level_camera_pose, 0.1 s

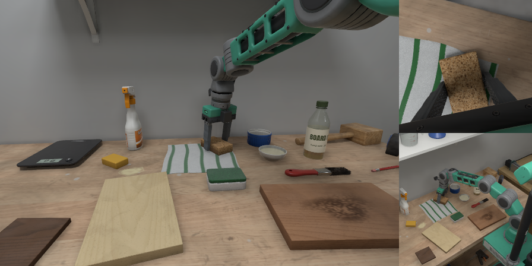R 57 251 671, -8 99 12, 84 0 54, 67. Camera 1150, 0 30 95, 100 1 0
R514563418492599512584500554067

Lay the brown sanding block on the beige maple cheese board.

R514563418492599512584500554050
